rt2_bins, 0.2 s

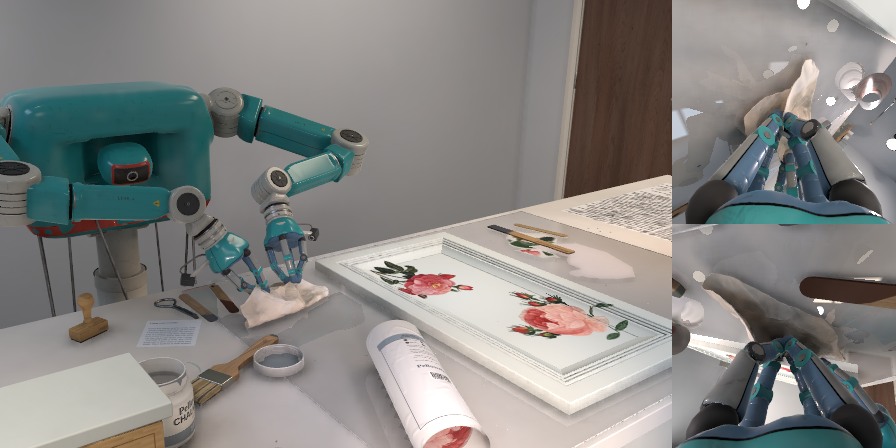R 516 106 43, 34 51 -79, -62 75 22, 1, tips 0 -4 124, 6 0 128, 0 10 126, -9 0 128. L 477 206 32, 68 -16 -72, 47 84 25, 1, tips 0 6 125, 8 0 128, 0 -9 126, -6 0 126. Camera 1605 -476 566, -78 54 -30, 57 82 1

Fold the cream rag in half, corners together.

0 128 128 128 128 128 128 255 128 128 128 128 128 128 128 128 128 128 128 128 128 128 127 128 128 128 255 128 128 128 128 128 128 128 128 128 128 128 128
